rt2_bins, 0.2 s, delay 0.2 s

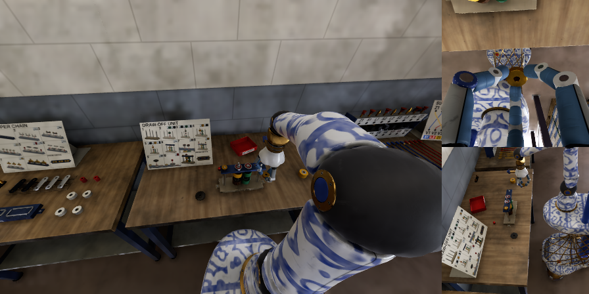R 380 -71 1121, 0 0 -100, -51 -86 0, 25, tips 0 -18 146, 18 11 146, -19 11 147. Base. Camera 23 145 1621, 73 -6 -68, -8 -100 0

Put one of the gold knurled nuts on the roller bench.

0 159 123 120 128 128 128 237 128 128 128 128 128 128 128 128 128 128 128 128
